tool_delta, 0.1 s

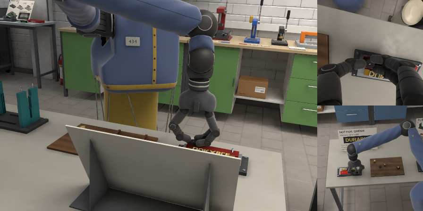R 130 441 876, 1 100 0, 98 -1 -18, 12, tips 0 -21 158, 15 9 159, -15 17 161. Base. Camera 1358, 2 35 94, 100 -4 0

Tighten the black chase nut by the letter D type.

R497499498500500498501t500498500i500502500m500501500 B500500500
